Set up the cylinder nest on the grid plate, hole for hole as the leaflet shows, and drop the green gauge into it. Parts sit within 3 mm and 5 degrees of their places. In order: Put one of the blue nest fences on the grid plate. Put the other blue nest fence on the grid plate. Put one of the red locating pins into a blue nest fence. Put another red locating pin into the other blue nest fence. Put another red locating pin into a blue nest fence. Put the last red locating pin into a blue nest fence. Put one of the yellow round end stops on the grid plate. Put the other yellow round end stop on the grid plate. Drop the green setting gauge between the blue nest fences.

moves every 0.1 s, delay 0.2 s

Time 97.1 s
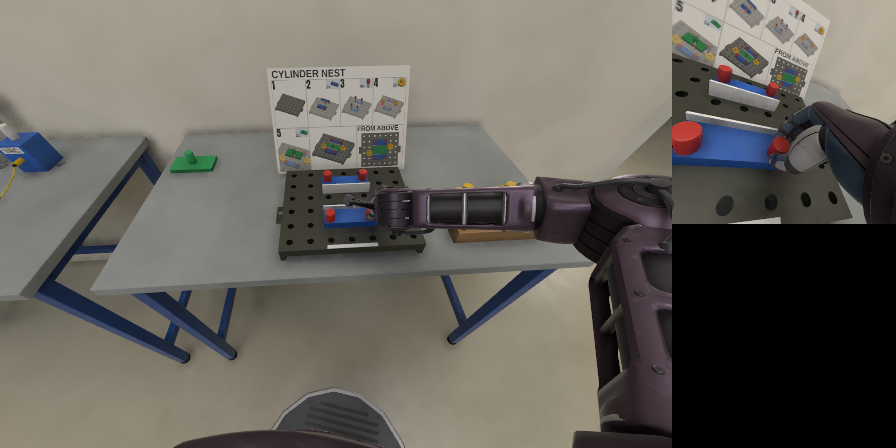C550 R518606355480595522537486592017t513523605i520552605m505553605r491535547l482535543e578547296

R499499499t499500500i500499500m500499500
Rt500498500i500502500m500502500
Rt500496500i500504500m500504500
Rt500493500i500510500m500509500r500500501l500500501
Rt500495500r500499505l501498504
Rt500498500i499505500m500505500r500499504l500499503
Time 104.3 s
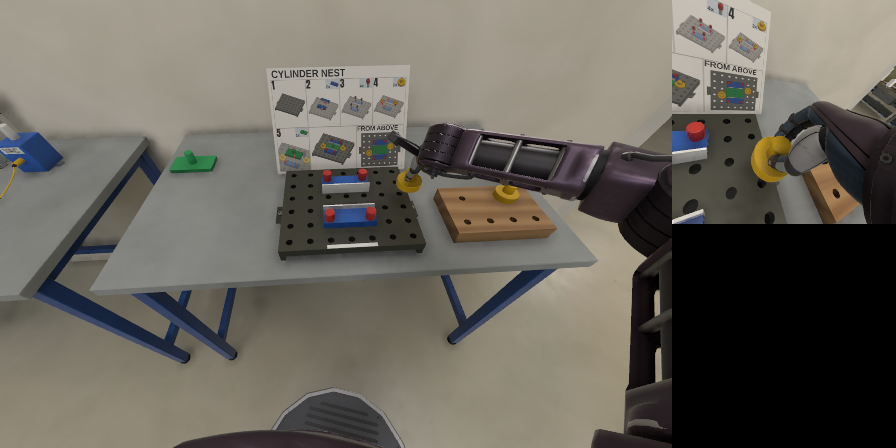C550 R540589371480594528559489580021t513521605i520554605m505555605r492535547l482535543e582539292

R443499493500490500500
R443499494500490501500
R443499494499490501500
R443500493499491500500
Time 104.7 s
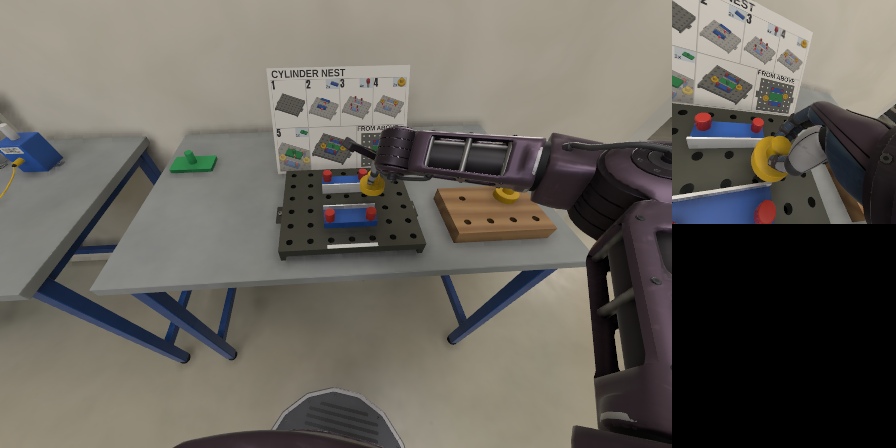C550 R516589369476594523546490588021t513521605i520554605m505555605r492536547l482535543e571539299

R443502493500491500500
R449509494500492500500
R457518494500493500500
R470522496500495500500
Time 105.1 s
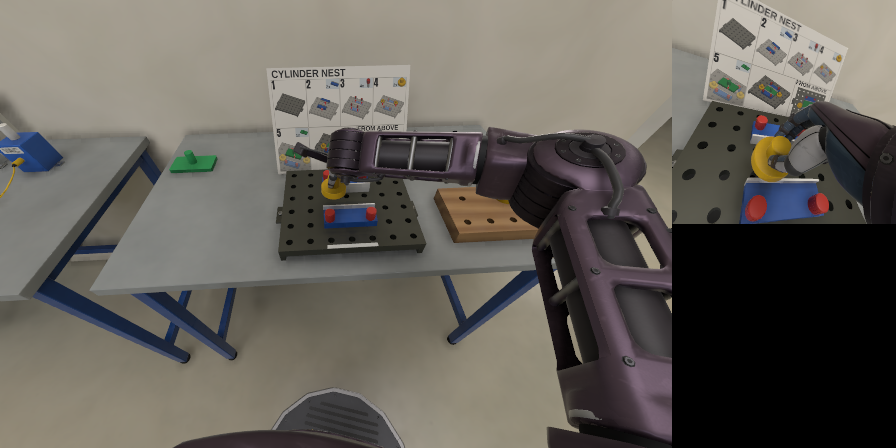C550 R493590366473594519534491594021t513521605i520554605m505555605r492536547l482535543e557540304

R485519497
R496512498
R500505498
Rt503520493r499501499
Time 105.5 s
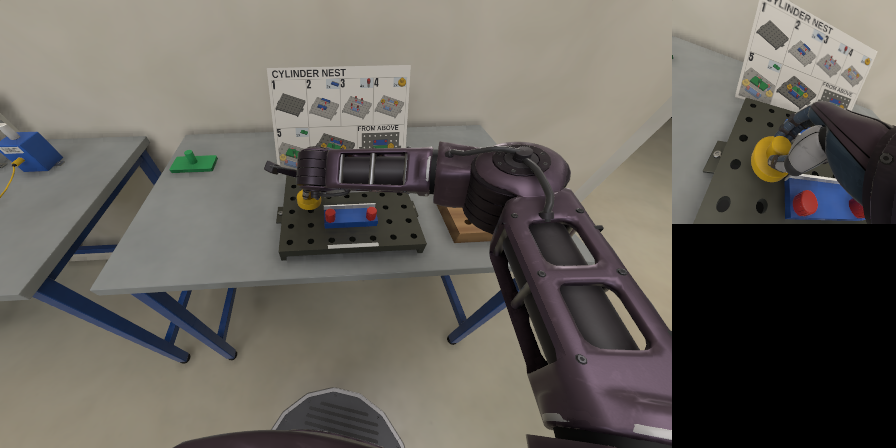C550 R480598365472594516527491596021t513521605i520554605m505555605r492536547l482535543e547545306

hold
hold
hold
hold
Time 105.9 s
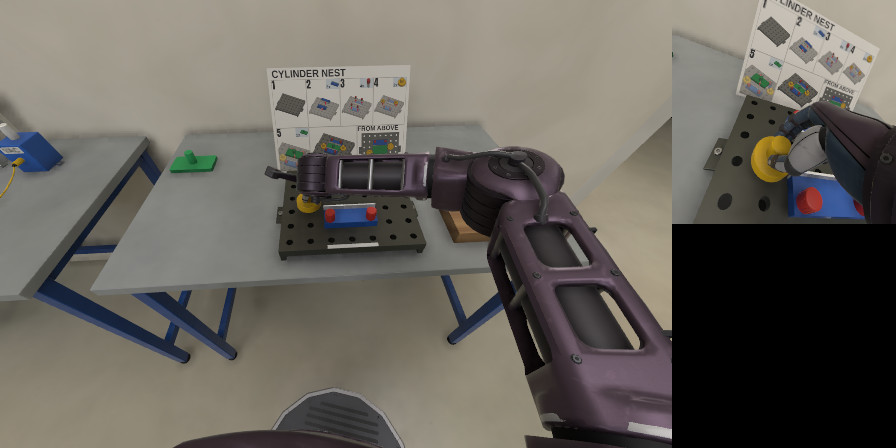C550 R480600365471594517527491596021t513521604i520554605m505555605r491536547l482535543e547546307

R500500499
hold
R500499499
hold
